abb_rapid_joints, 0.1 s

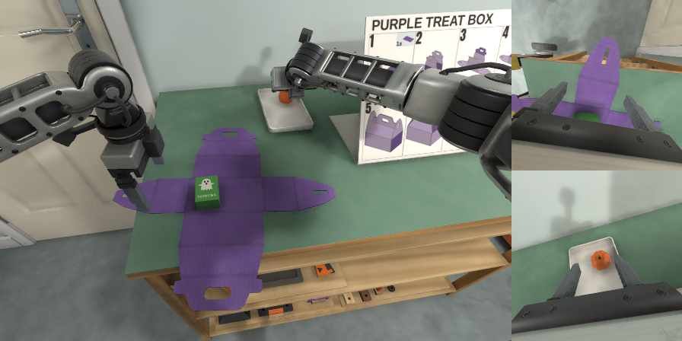R joints 77 28 -85 61 -139 48 56, 720 -215 68, 75 -7 -66, -8 -100 0, 61. L joints 72 33 -74 97 -105 97 141, 457 129 53, 1 0 -100, 99 -16 1, 104. Torso joints 372. Base. Head -10 48. Camera 117 -14 424, 66 -12 -74, -18 -98 0
T_ROB_R: MoveAbsJ [76.5,27.6,-85.2,61.1,-138.7,48.3,55.7], vmax, fine, tool0;
T_ROB_R: g_MoveTo 61.4;
T_ROB_L: MoveAbsJ [71.5,33.1,-73.6,96.9,-105.0,97.4,141.4], vmax, fine, tool0;
T_ROB_L: g_MoveTo 103.7;
Set_torso [372.3];
Set_base [0.0,0.0,0.0];
Set_head [-10.5,48.0];

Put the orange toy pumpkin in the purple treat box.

T_ROB_R: MoveAbsJ [75.2,25.2,-85.3,56.1,-139.3,45.2,55.0], vmax, fine, tool0;
T_ROB_L: MoveAbsJ [69.8,32.8,-74.7,95.6,-106.8,95.4,140.6], vmax, fine, tool0;
